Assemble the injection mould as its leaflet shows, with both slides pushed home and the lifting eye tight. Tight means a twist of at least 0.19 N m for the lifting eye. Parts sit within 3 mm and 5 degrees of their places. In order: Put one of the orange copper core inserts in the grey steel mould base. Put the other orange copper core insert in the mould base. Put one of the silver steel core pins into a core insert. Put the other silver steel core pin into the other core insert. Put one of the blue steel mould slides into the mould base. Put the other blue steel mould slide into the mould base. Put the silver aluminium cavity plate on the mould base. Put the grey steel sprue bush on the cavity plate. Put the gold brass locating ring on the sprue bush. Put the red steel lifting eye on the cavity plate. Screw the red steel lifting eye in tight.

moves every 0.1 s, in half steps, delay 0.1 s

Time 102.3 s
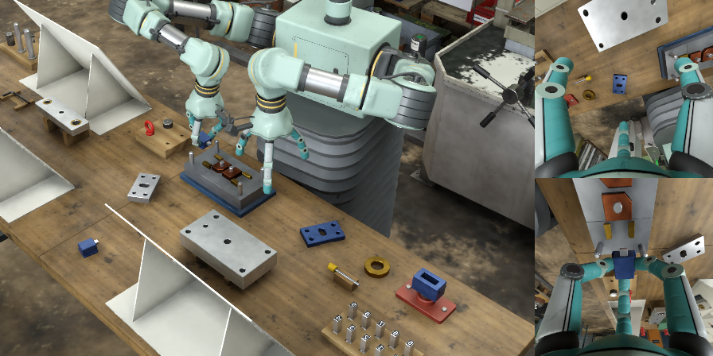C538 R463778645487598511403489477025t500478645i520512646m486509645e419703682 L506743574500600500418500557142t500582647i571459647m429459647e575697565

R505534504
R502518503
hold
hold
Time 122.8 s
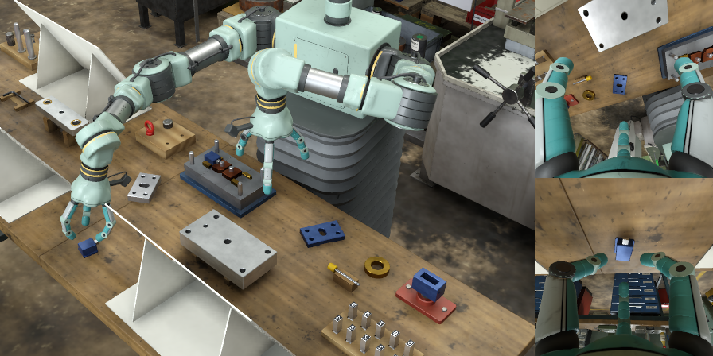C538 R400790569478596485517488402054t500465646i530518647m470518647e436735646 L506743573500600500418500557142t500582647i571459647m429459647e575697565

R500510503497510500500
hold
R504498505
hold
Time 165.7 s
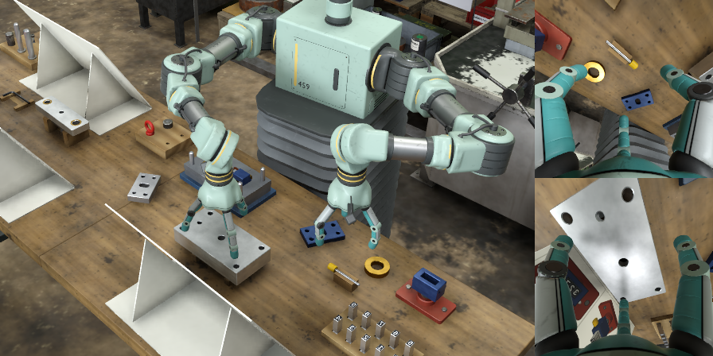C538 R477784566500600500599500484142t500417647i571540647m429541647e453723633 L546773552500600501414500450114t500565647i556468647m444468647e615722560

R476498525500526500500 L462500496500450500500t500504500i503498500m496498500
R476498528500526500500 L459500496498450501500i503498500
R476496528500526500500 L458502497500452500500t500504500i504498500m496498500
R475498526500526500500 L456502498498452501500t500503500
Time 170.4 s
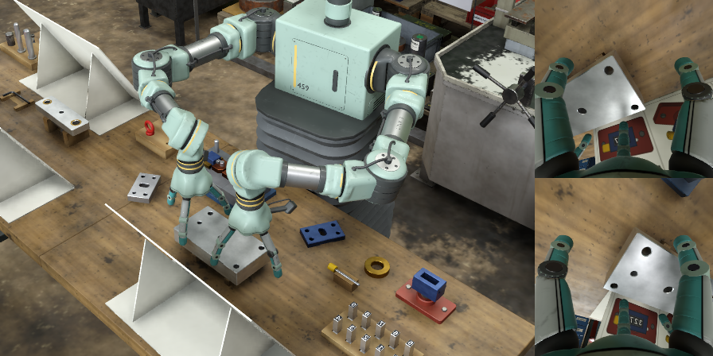C538 R462789581500600500572500431142t500417647i571540647m429541647e435730647 L495789550499600500572500431142t500582647i571459646m429459647e565740560

R502514503 L501518502
R502512503499500498500 L500516503
R502508503 L501510502
R502504503 L501506502
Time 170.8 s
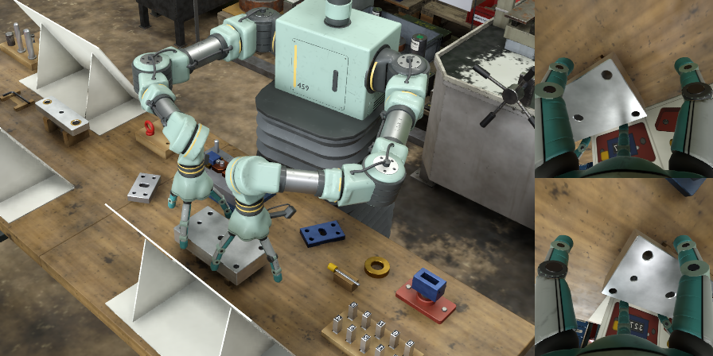C538 R462792582500600500572500431142t500417647i571540647m429541647e435732647 L495792550501600500572500431142t500582647i571459646m429459647e564742561

hold
R501500502
hold
hold
hold
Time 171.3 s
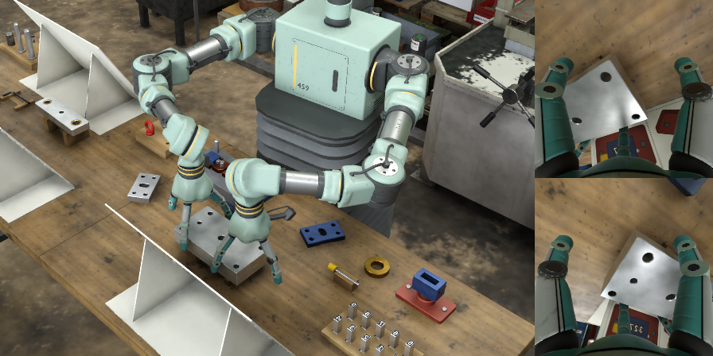C538 R462793581500600500572500431142t500417647i571540647m429541647e435732647 L495793550501600500572500431142t500582647i571459646m429459647e564742561

Rt500505500i497498500m503498500 Lt500495500i495502500m503503500
Rt500513500i490495500m510494500 Lt500487500i489506500m510506500
Ri491495499 Lt500488500i489506500m510506500
Rt500509499i492496499m509495499 Lt500490500i490506500m509505500
Rt500506499i492495499m498501499 Lt500494500i490506500m498499500
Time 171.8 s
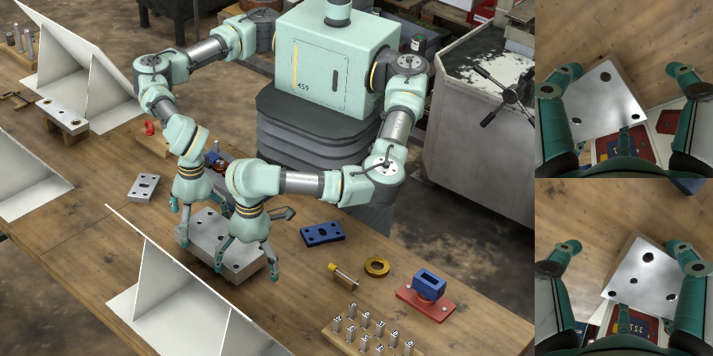C538 R462793581500600500572500431125t500431647i561535647m438536646e435732647 L495793550501600500572500431124t500569647i560466646m437464646e564742561

R501496504t500505500i501501500 Lt500495500i501500500m497498500
Rt500505500 Lt500495499i501499500
Rt500506500 Lt500494499
Rt500507500i501501500 Lt500494500
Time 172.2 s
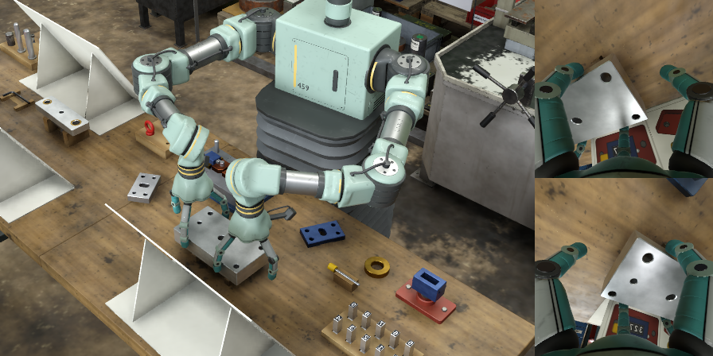C538 R462793582500600500572500431123t500438647i562536647m435537646e435732647 L495793550501600500572500431122t500561646i560466646m434462646e564742561

Rt500506500m500500501 L500498503t500495500
Rt500504500 Lt500496500
Lt500497500
Rt500502500
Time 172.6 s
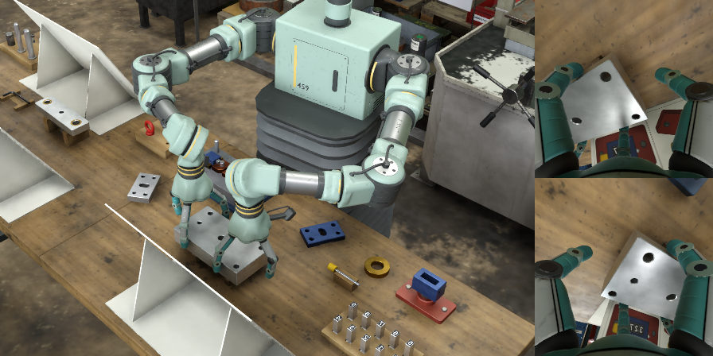C538 R462793582500600500572500431119t500444647i562536647m435537647e435732647 L495793550501600500572500431118t500555646i560466646m434462646e564742561

Lt500498500
hold
Rt500492500i499499500m501500500 Lt500506501i498501501m502501501
Rt500498501i489494502m511494503 Lt500503501i488507502m512507503
Rt500494500i497499500m502499500 Lt500491500i474515501m526515503
Rt500506500i501501500m499501500 Lt500476498i461522497m539522501
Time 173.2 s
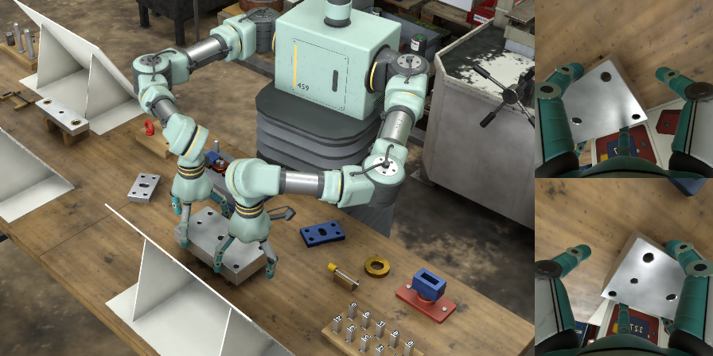C538 R462793582500600500572500431118t500441647i560534647m437536648e435732647 L495793550501600500572500431116t500558647i558467647m436464647e564742561

Rm498502499 Lt500477497i459522495m541522499
Rt500505500 Lm541520499
Rt500502500 Lt500496499
Rt500501500 Lm542515498
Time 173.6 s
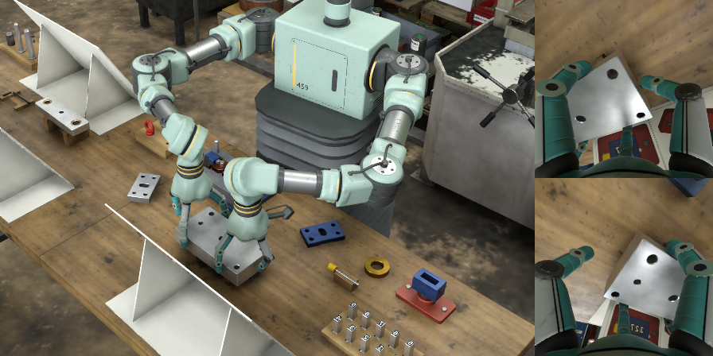C538 R461793582501600500572499431118t500446647i562536647m435537647e435732647 L494793551501600500572500431092t500533644i556477647m437473648e564742561

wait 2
Rt500501500i501500500
Ri501500500
Rt500499500i486492502m514492503
Rt500511500i471483502m529483503
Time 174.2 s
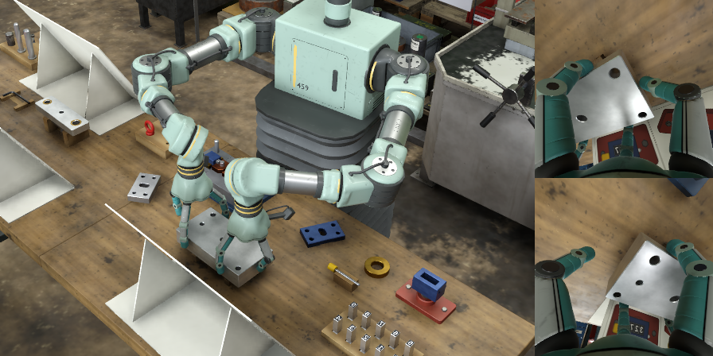C538 R462793582500600500572500431117t500447647i562536647m436537647e435732647 L495793551500600500572500431092t500533645i556479647m437475648e564742561

Rt500521497i459477497m541476499
hold
Rt500510498 L506498498
Rt500502500i461483497
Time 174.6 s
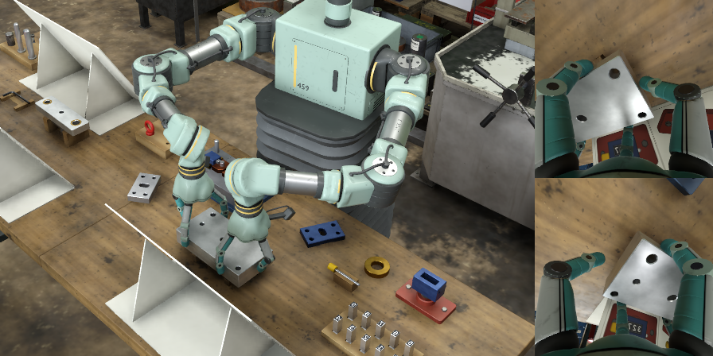C538 R463792581501600499573499431095t500466644i559528648m439528648e435732647 L495793551500600501572500431092t500533645i556479647m437474648e564742561

hold
hold
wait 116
R495498506t500504499i455480494m546480495 L504498499t500496499i455515491m548517496
R496498505t500506498i454479493m547480494 Lt500495499i454516491m549518495
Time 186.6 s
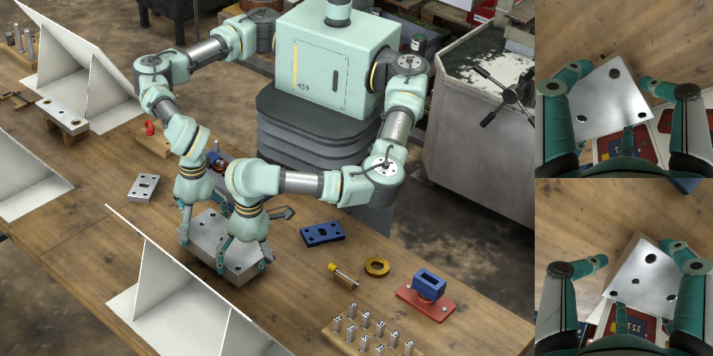C538 R463792581501600499573499431094t500467645i559528648m439528648e435732647 L495793551500600501572500431092t500533645i556479647m437474648e564742561

R500498503m548480494 L503498500m550518495
R502498499t500502500i453480493 Li453515491
R503498498 L501498502
R503500498 L500498500
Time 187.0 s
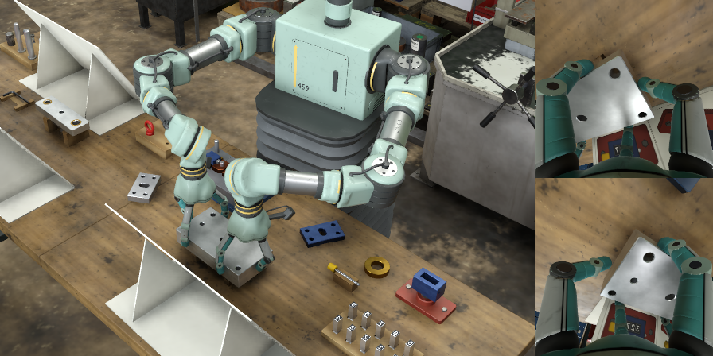C538 R464792580501600499572499431088t500472643i559523648m439524648e436732646 L495793551500600501572500431090t500531644i556480647m437475648e564742561

R503500498 L500498500
R502498499 L500498500t500496499m550516495
Li453513491
R501498502
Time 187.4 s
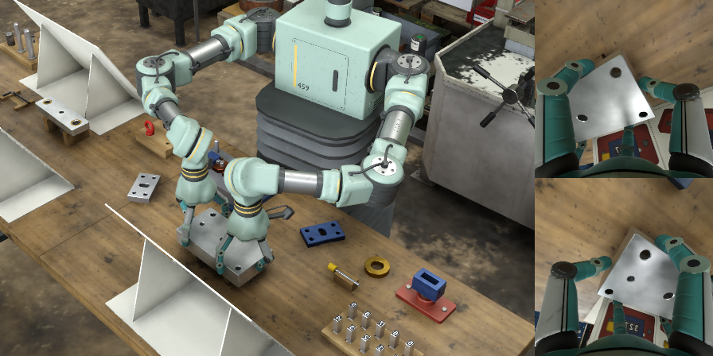C538 R464792579501600500572499431086t500472644i559519648m440520648e437732645 L494793551500600500572500431090t500532645i556481647m437476648e563742561

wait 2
Lm549515495
L501496502
Li452512491
R500496503 L501494502
R500492503 L500490500
R500490503 L500488500
R500486503 L502484499
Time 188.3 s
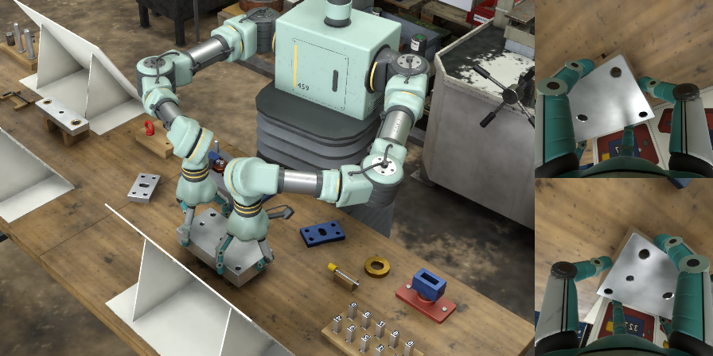C538 R465792579501600500572499431086t500472644i559518648m440519648e437732645 L494793551501600500572500431090t500532645i556481647m437476648e563742561

R500482503 L503480500
R501478504 L503474500
R501474504 L503472500
R502472506 L504472502
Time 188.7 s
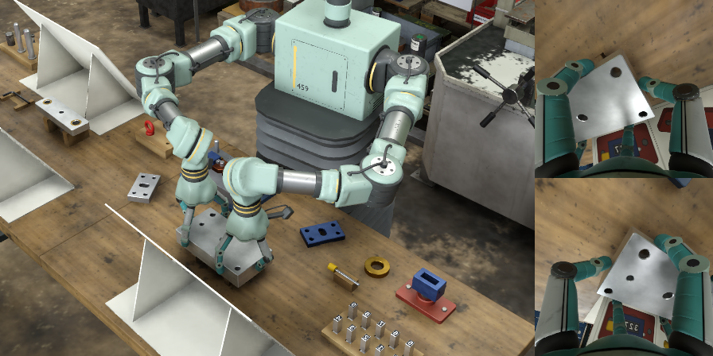C538 R464792579500600500572500431086t500472644i559518648m440519648e437731644 L494792550501600500572499431090t500532645i556480647m437476648e563741561

R501476504 L504476502
R501480504
R500482503 L501482502
Li452512491m550515495
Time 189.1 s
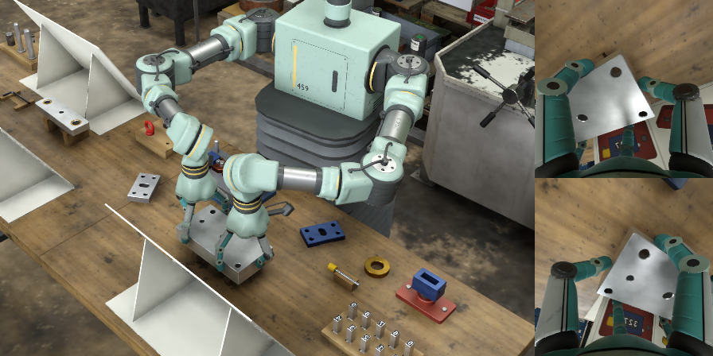C538 R465790579500600500572500431086t500472644i559518648m440519648e438730644 L494790551501600500572499431090t500532645i556480647m437476648e563740561

hold
Li452511491
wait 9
Li451511491
hold
hold
hold
hold
hold
Lm550514495
Li451510490
hold
hold
R501482504 L502480503
R500476507 L502474503
